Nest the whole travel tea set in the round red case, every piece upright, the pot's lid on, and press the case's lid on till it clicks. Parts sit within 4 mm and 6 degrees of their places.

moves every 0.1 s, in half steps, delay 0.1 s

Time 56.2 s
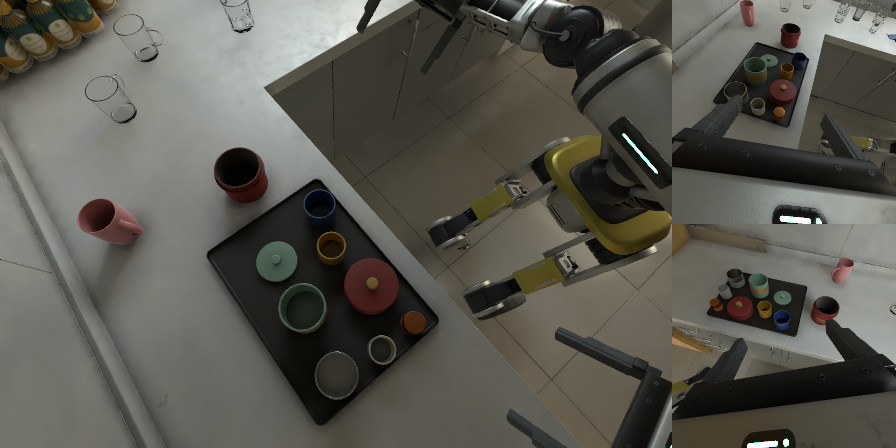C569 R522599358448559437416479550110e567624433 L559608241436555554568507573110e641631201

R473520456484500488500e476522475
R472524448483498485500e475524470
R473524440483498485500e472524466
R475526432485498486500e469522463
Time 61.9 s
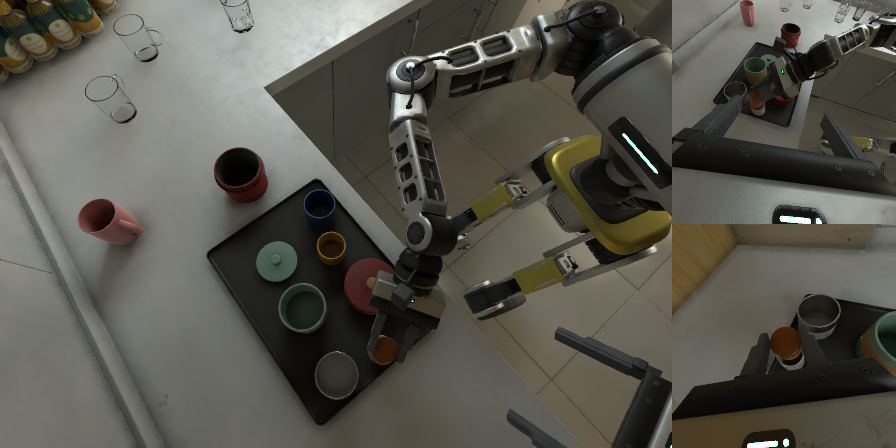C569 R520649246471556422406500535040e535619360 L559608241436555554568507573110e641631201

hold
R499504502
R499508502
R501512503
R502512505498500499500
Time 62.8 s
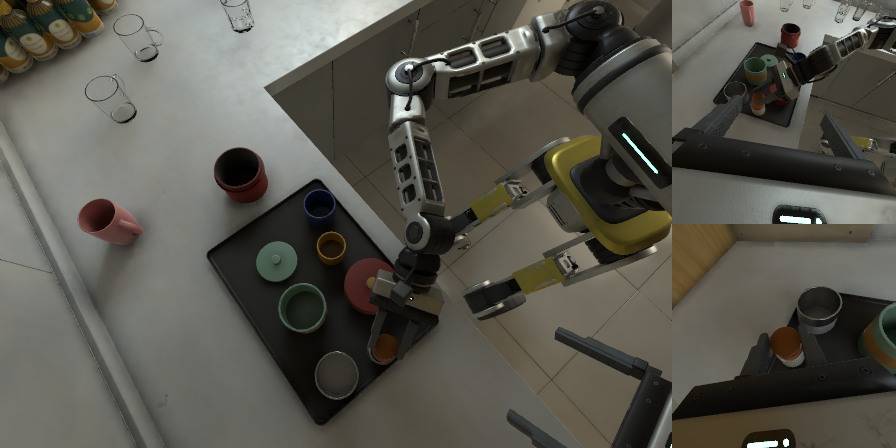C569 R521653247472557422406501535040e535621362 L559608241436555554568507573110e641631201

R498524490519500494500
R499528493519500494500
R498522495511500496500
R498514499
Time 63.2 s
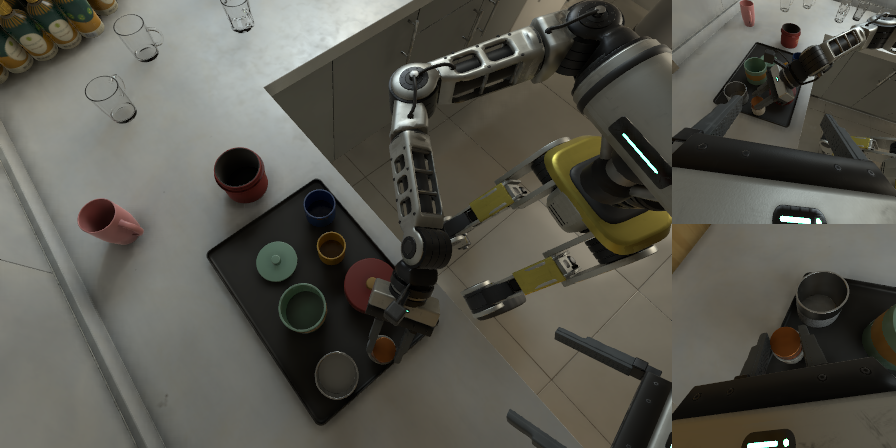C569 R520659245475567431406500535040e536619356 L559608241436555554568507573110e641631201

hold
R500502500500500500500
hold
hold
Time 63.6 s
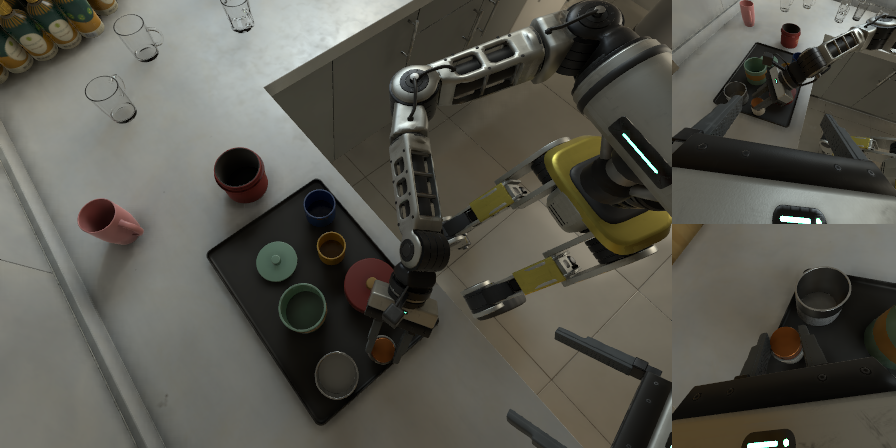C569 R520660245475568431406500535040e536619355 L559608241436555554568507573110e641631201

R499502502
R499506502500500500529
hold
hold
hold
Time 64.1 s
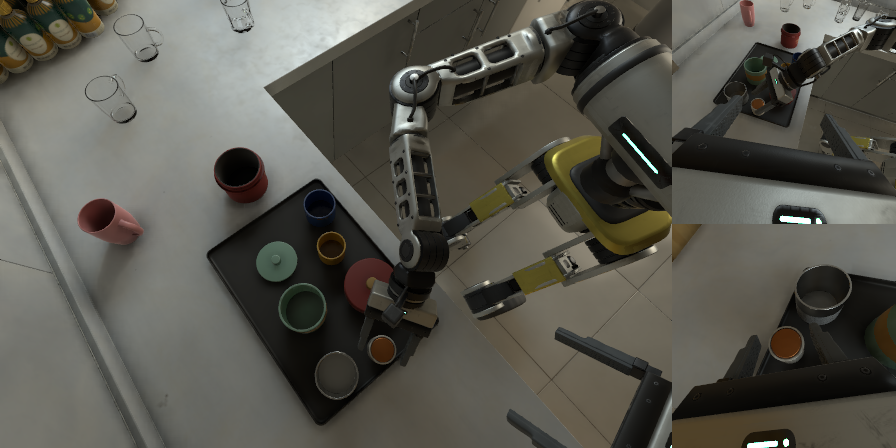C569 R520661245475568431406500535069e536620355 L559608241436555554568507573110e641631201

R502502501
R502508501497500501500
R504514502e500504504
R504512502497500501500
hold
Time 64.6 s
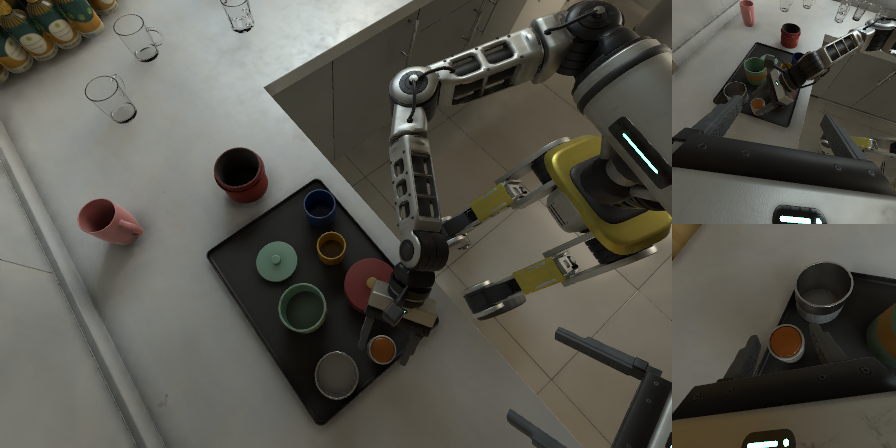C569 R521663246474567430406500535069e536621356 L559608241436555554568507573110e641631201

hold
R500500500500500500470
hold
hold
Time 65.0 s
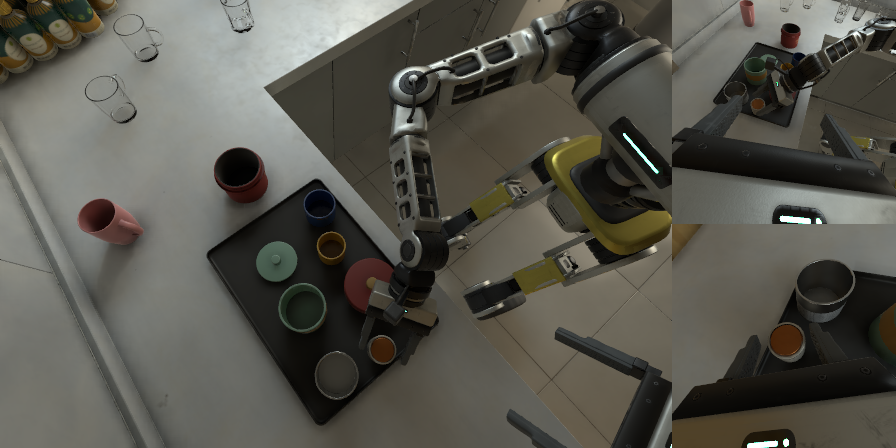C569 R521663246474566429406500534065e536621356 L559608241436555554568507573110e641631201

hold
R500496500
R500482500
R499462502
R495444511497502501500
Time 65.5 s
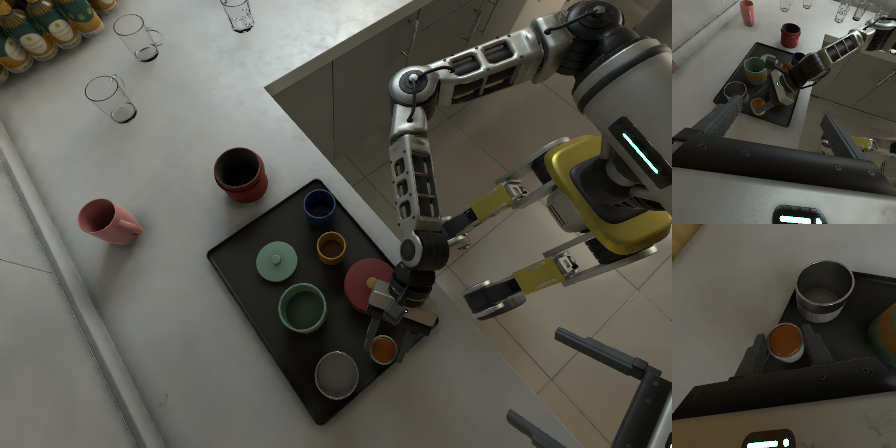C569 R521662246474566430406500535050e536620356 L559608241436555554568507573110e641631201

R486432524497504501500
R477438547496508500500
R468452567495508502500
R461472581494508504500e493488583
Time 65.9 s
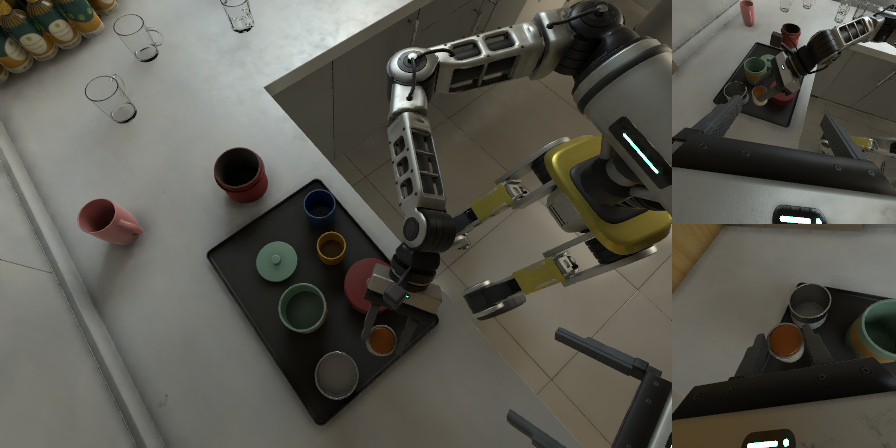C569 R518648251471565429407500538050e534614363 L559608241436555554568507573110e641631201

R457488588494510504500e499496589
R456496590494510504500e506504592
R456500590494510504500e512504586
R459500589494510504500e517504584
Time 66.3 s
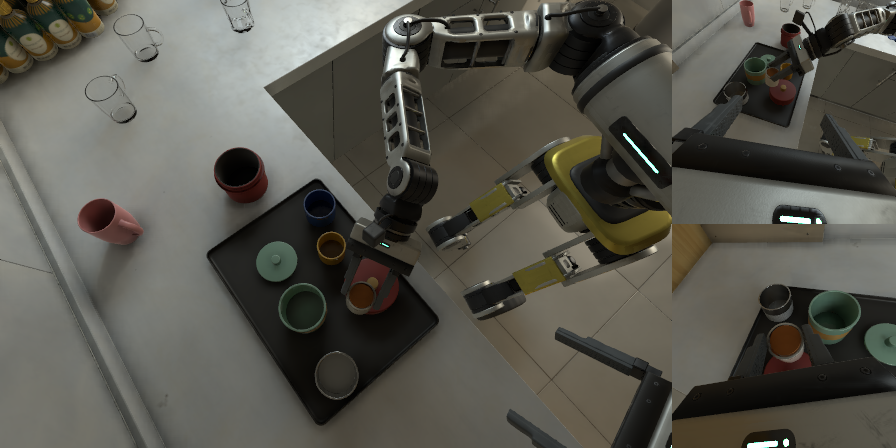C569 R509644270465560428410500544050e533614382 L559607241436555554568507573110e641631201

R460502587494510504500e522502579
R462502579494510504500
R468506567495508502500
R478510549497506501500
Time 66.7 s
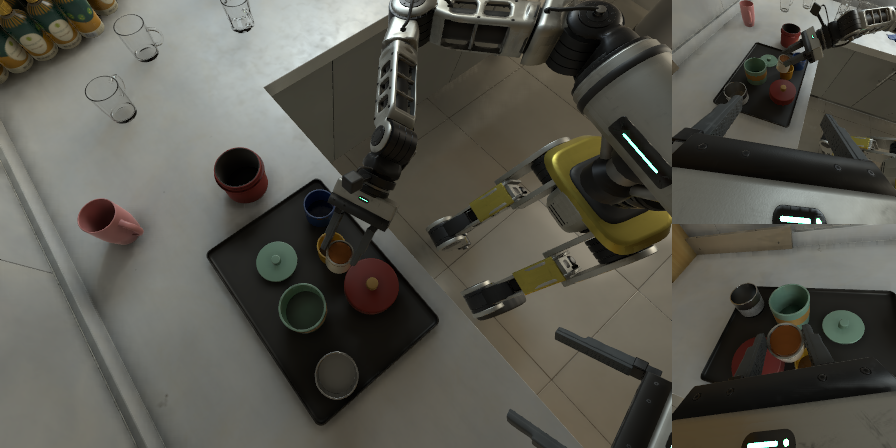C569 R500645290457555429414500551050e538614399 L559607241436555554568507573110e641631201

R485512531497504501500
R494508513499502502500
hold
R500498500
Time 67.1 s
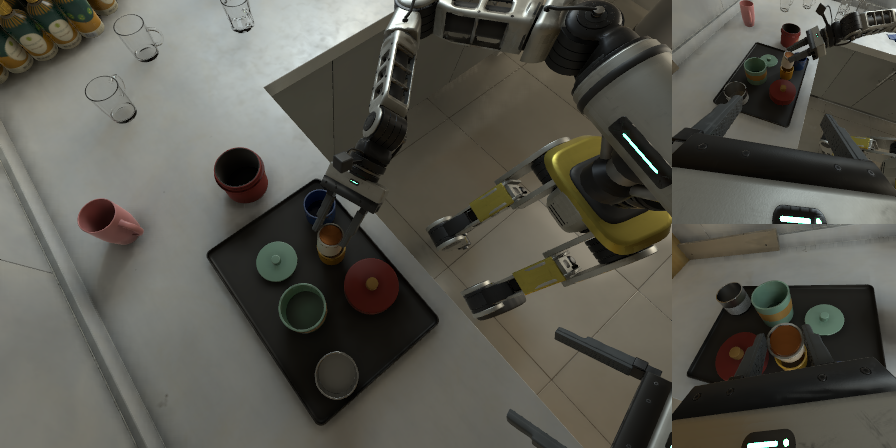C569 R496647297455554429416500554050e541615406 L559608241436555554568507573110e641631201

hold
R500500500
R503508499
R504516497
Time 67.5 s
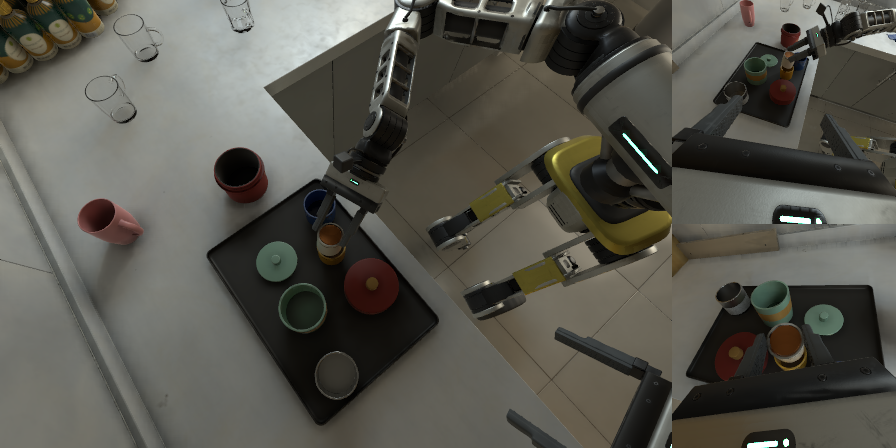C569 R496647297455554429416500554050e541615406 L559608241436555554568507573110e641631201

R504516500
R504514506
R503512508
R503512504
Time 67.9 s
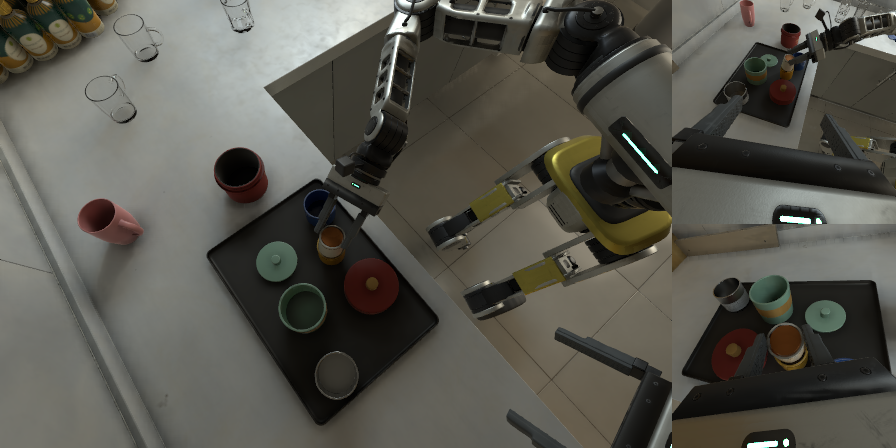C569 R497650297454554429416500554050e541617406 L559608241436555554568507573110e641631201

R499516497507500495500
R496520494513500491500
R495524493516500490500
R494526495516502490500e485488471
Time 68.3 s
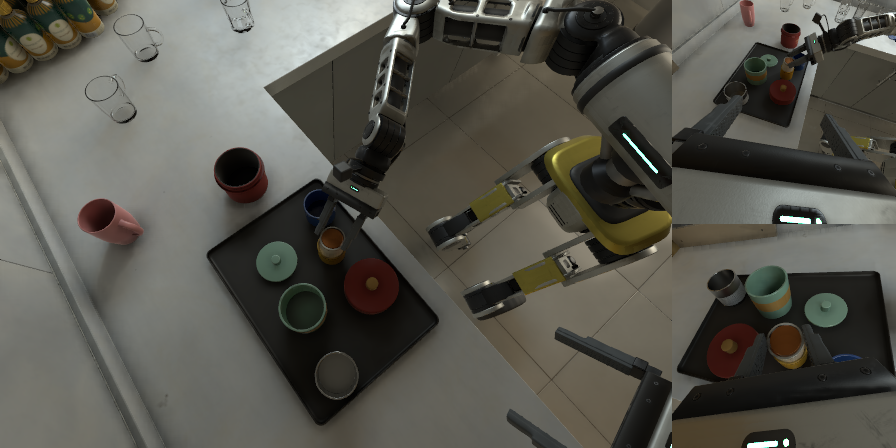C569 R497654297457559432416500554050e540617404 L559608241436555554568507573110e641631201

R497522496510502494500e491490482
R501514498504500497500e497502492
R500508500e500502500
hold
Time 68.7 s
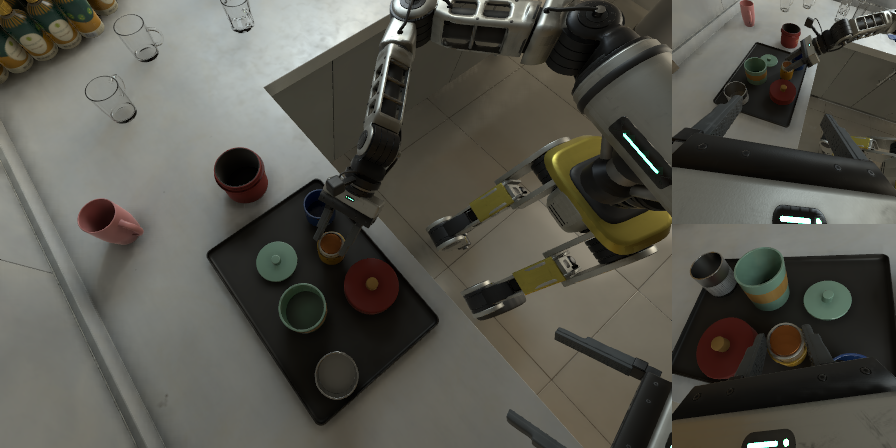C569 R496659296459566437416500554050e538616400 L559608241436555554568507573110e641631201

hold
hold
R502502501
R502506501500500500528
hold
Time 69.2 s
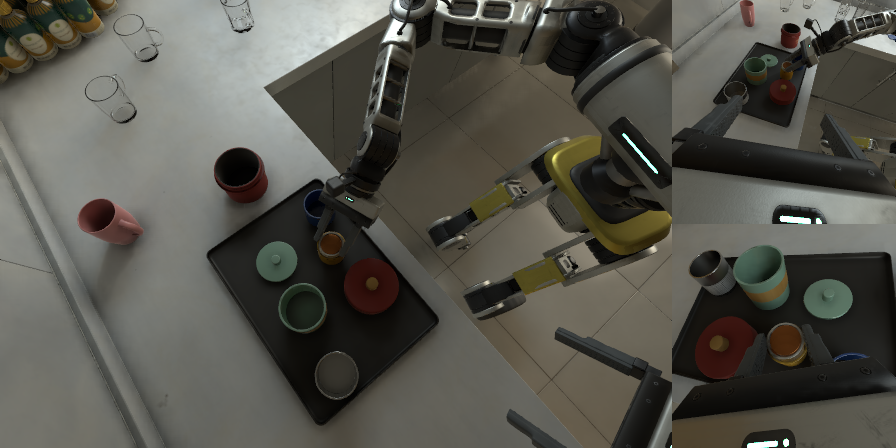C569 R496660296460566437416500554050e538616400 L559608241436555554568507573110e641631201

hold
hold
R500502500
R499510502503500499500
R497516501505500498471
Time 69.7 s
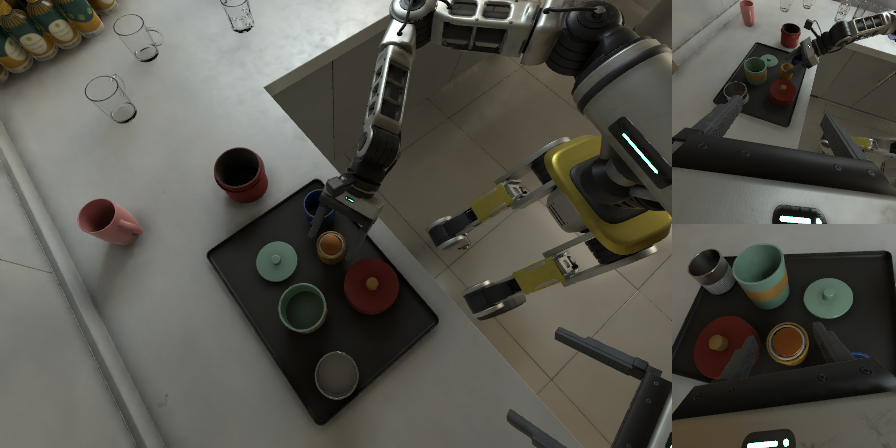C569 R496660296459566437416500554078e538616400 L559608241436555554568507573110e641631201

R498512499
R500504500
hold
R500500500
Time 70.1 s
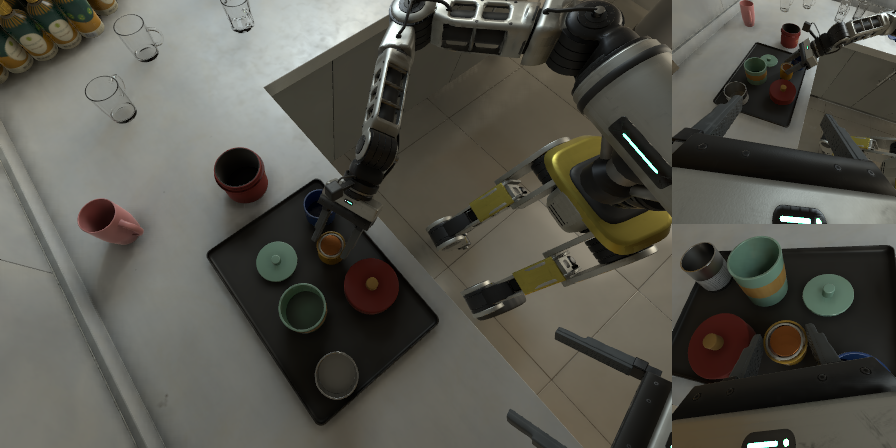C569 R496662296460568438416500554059e538616399 L559608241436555554568507573110e641631201

R501484503
R500462504498504499500
R495432511494510504500
R492420525493516505500
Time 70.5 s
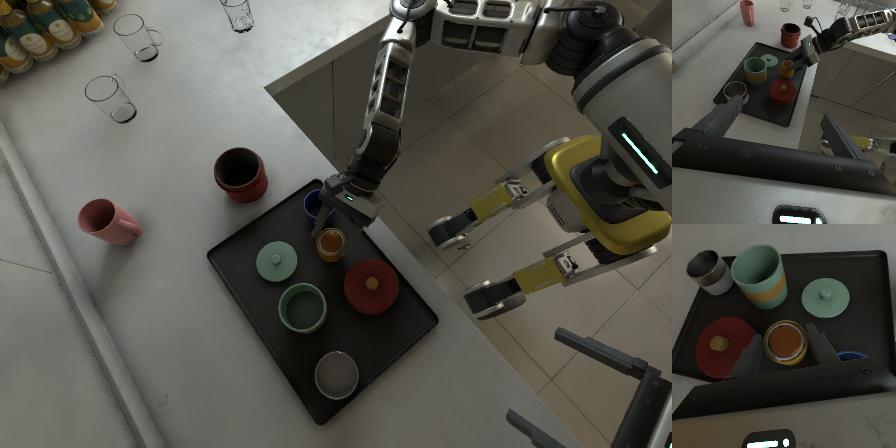C569 R496657297459568439417500556059e538615400 L559608241436555554568507573110e641631201

R484430550492518507500
R478448574491520509500
R478476583490520506500e536490564
R480496577492520507500
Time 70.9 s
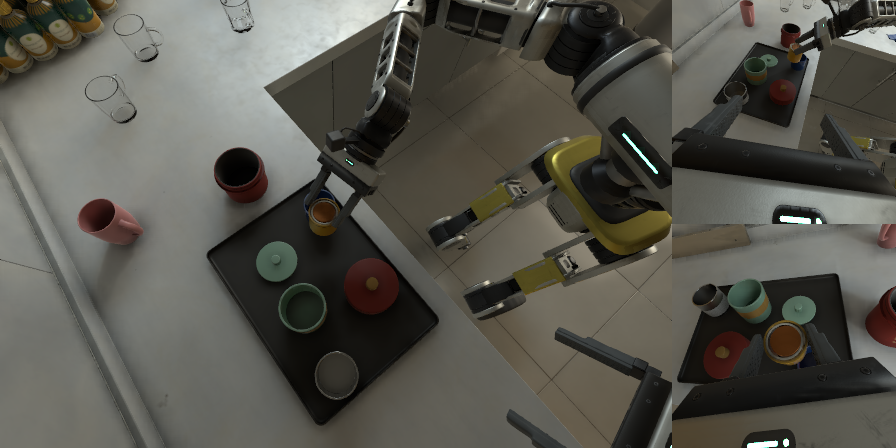C569 R492643310446561442426500568059e542611409 L559608241436555554568507573110e641631201

R485508557494516508500
R491514536496512505500
R497510516496508503500
R498502504
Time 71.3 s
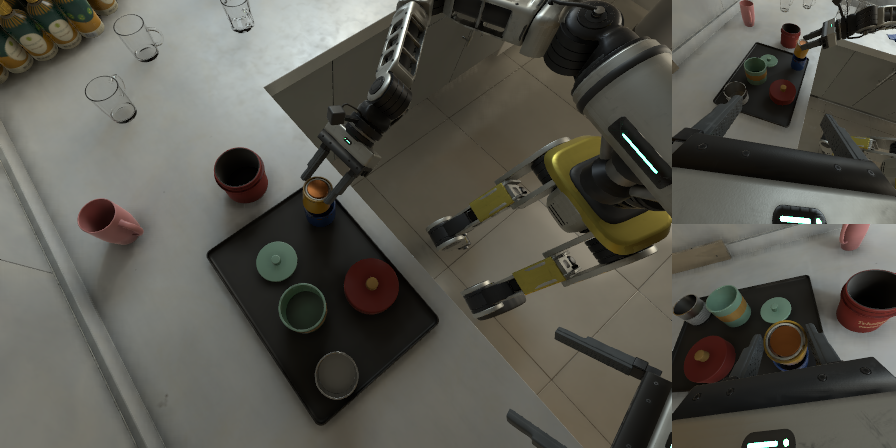C569 R490645321438556446434500575059e548612418 L559608241436555554568507573110e641631201

hold
hold
R504504497
R504510495
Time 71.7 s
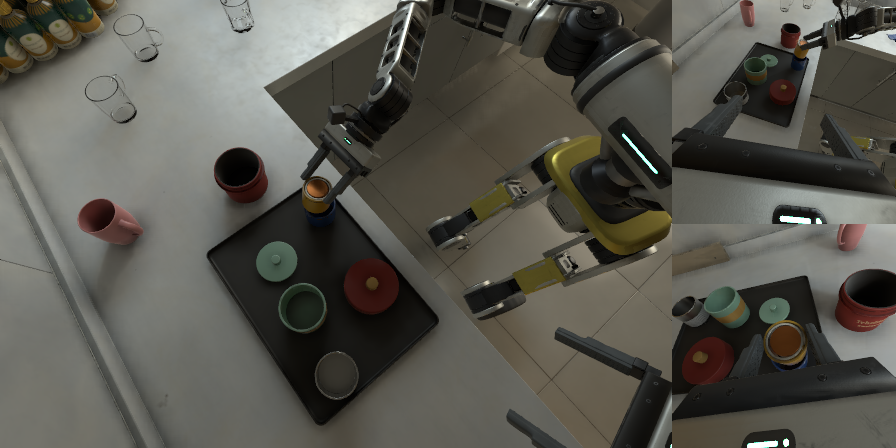C569 R489645321437556446435500576059e549612419 L559608241436555554568507573110e641631201

R504514497
R504514500
R505514503
R503514504501500498500
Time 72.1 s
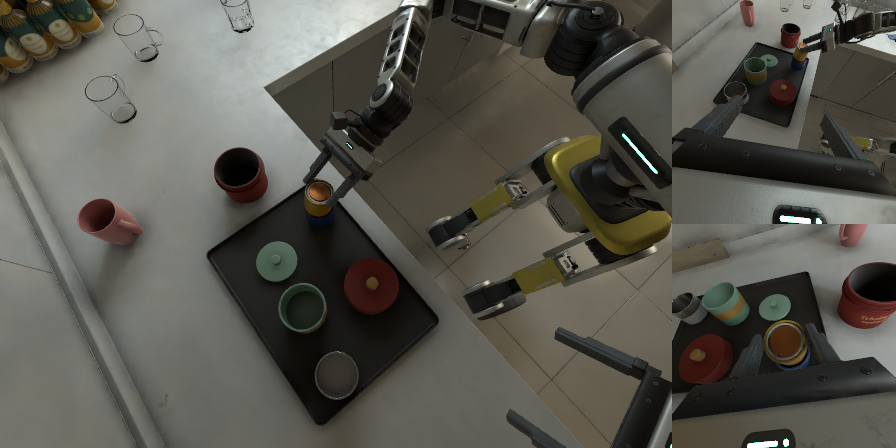C569 R490649321437556446435500576059e549614418 L559608241436555554568507573110e641631201

R498516499505500494500
R494518495511500487500
R493526492514500485500
R495532493513500486500
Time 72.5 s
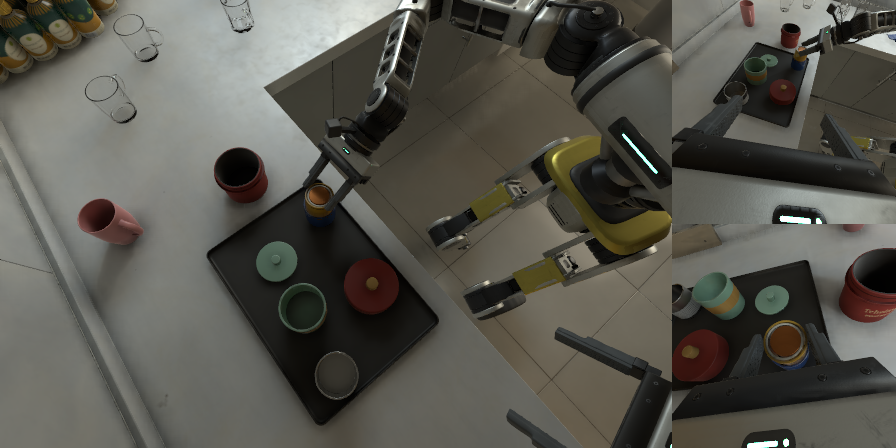C569 R490653320441563449435500576059e547614417 L559608241436555554568507573110e641631201

R495528496506500492500
R497518501
hold
hold
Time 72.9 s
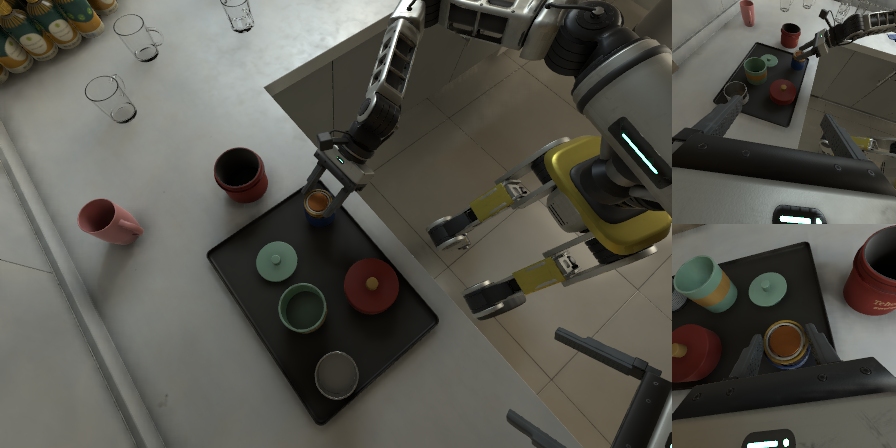C569 R489658320445568452435500576059e545615413 L559608241436555554568507573110e641631201

R500500500
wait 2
R503502499
R504508500500500500528
hold
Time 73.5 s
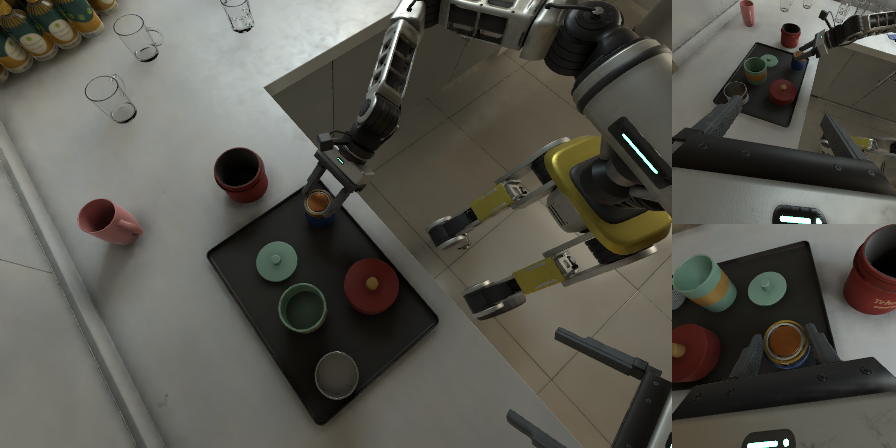C569 R489659320444568452435500576059e545615413 L559608241436555554568507573110e641631201

hold
R500502500
hold
R500508500
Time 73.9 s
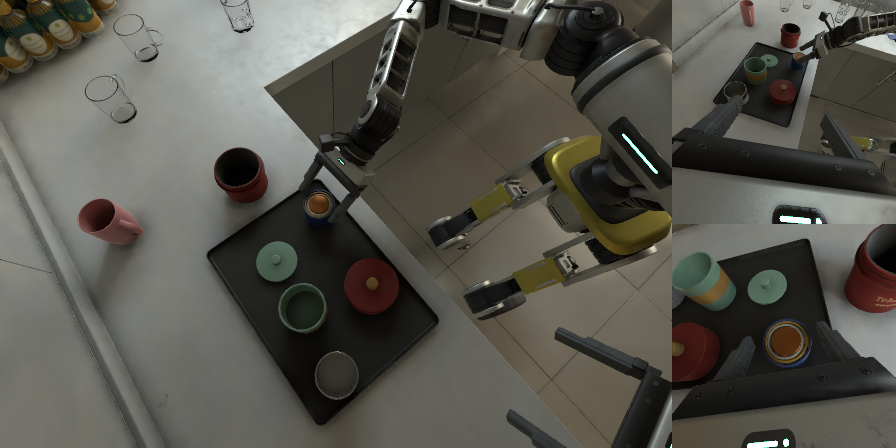C569 R489659320444568452435500576087e545615413 L559608241436555554568507573110e641631201

R500514500503500499471e497496496
R500512500
hold
hold
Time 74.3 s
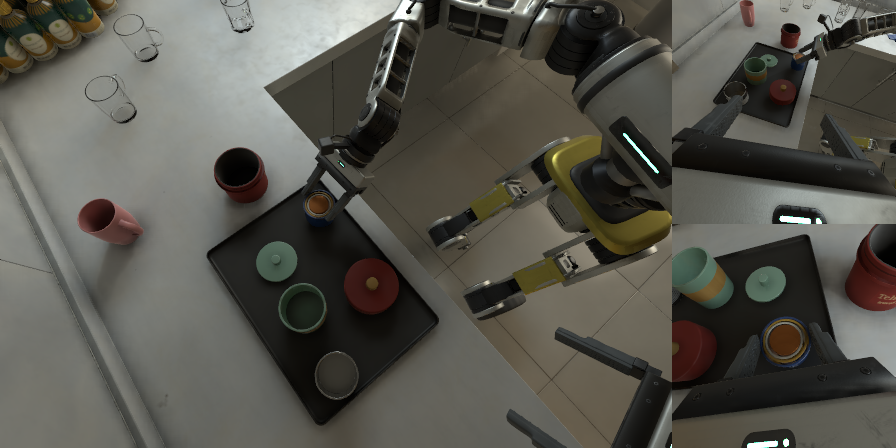C569 R489661320445569453435500576068e545615413 L559608241436555554568507573110e641631201

R500498500
R500480500
R502456496
R500426487499498502500
R502412472497496501500
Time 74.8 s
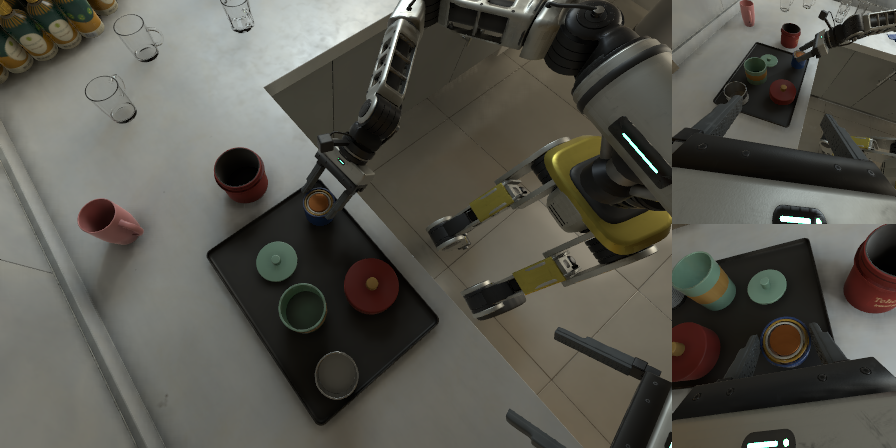C569 R490657319445569453435500576068e545614413 L559608241436555554568507573110e641631201

R506418447496494503500
R509434422496492505500e469478445
R510460407496492505500e466486432
R511484399496490505500e469498423
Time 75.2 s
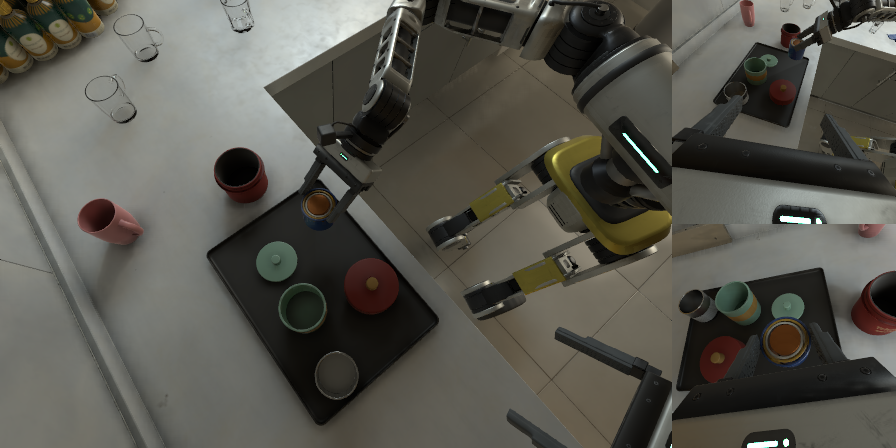C569 R491640308446567449432500573068e540608405 L559607241436555554568507573110e641631201

R511496394496490505500e473506418
R514494393496490505500e478506416
R516498394496490505500e484506414
R514496393495490506500e490506415
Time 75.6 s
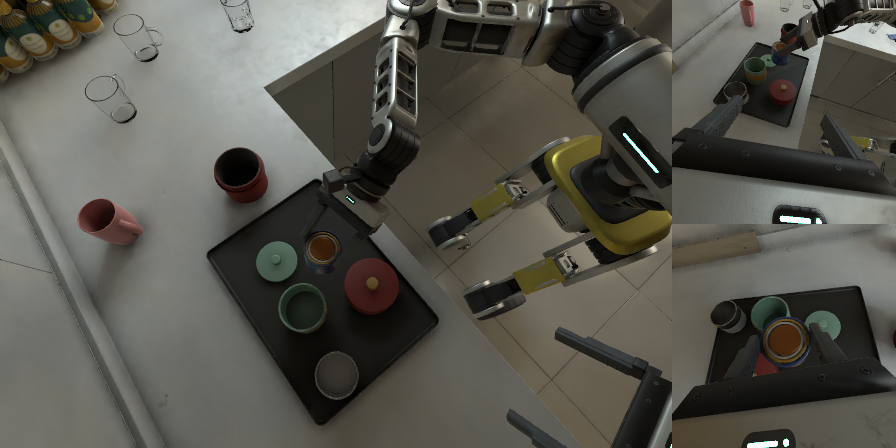C569 R493638285448564444426500568068e534609387 L559608241436555554568507573110e641631201

R513496395495490506500e495506413
R515498396494488504500e501502416
R514500393494490504500
R514500393494490504500
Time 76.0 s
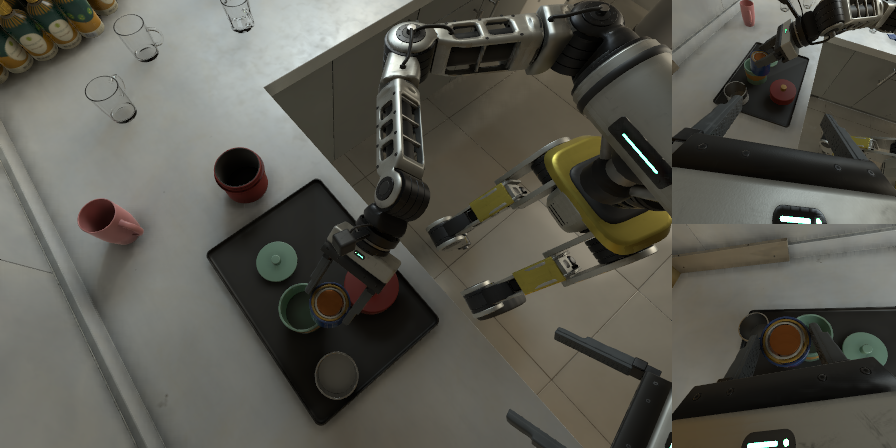C569 R496638262451561437421500562068e533610368 L559608241436555554568507573110e641631201

R512506401496490505500
R510512416496492503500
R506520441496494503500
R503522466
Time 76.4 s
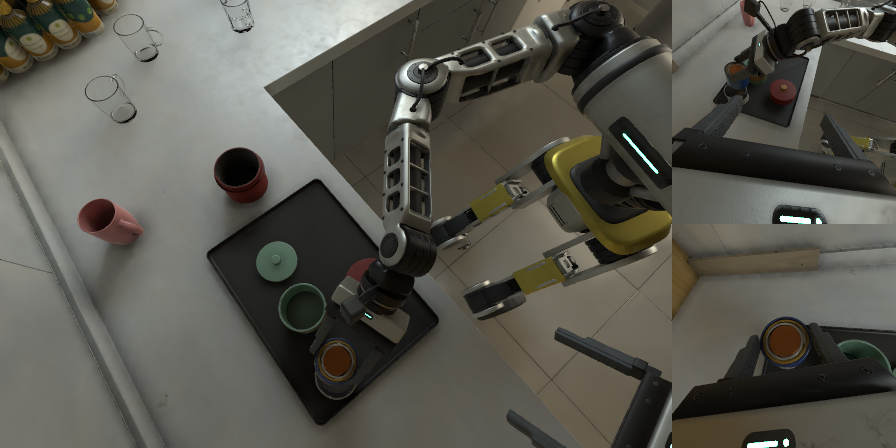C569 R499640240454558432417500556068e537611348 L559608241436555554568507573110e641631201

R500514487497498501500
hold
hold
hold
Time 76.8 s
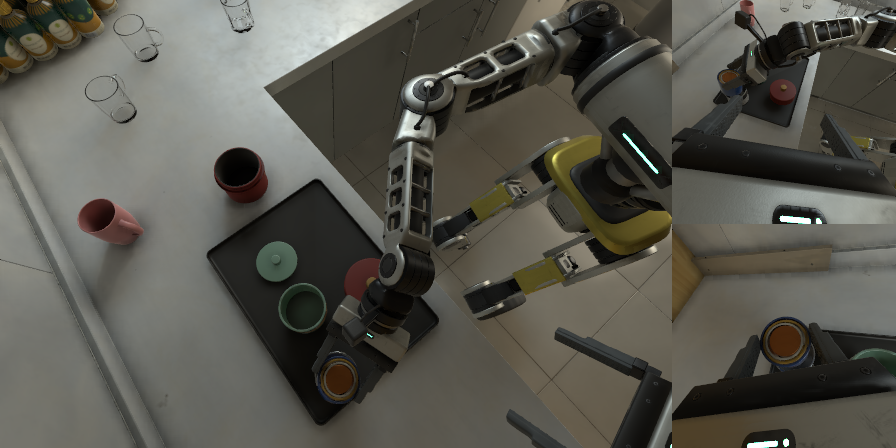C569 R500643235455556431416500554068e539613344 L559608241436555554568507573110e641631201

R498504508
R497510512
R497514510
R501514507
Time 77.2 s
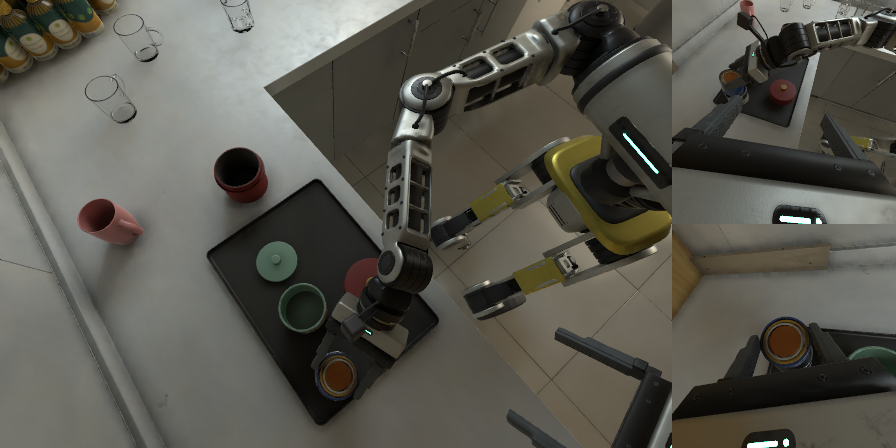C569 R499644236455557431416500554068e538614345 L559608241436555554568507573110e641631201

R502514505
R503514504502500501500
R501516498506500496500
R497520492513500491500
